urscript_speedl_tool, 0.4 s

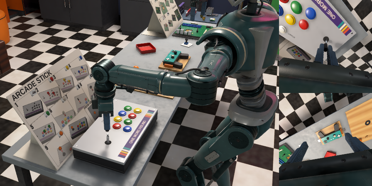R 309 482 1547, 0 100 0, -59 0 -81, 110. L -104 643 831, 0 100 0, 10 0 -99, 11. Base. Camera 1629, 1 53 85, 100 -1 0

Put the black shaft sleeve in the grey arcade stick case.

speedl(in_tool([0.000, 0.000, 0.000, 0.00, 0.00, 0.00]), a=5) # right
rq_move(0) # right
speedl(in_tool([0.000, 0.005, 0.013, 0.00, 0.00, 0.00]), a=5) # left
rq_move(255) # left
set_base([0.000, 0.000, 0.000])
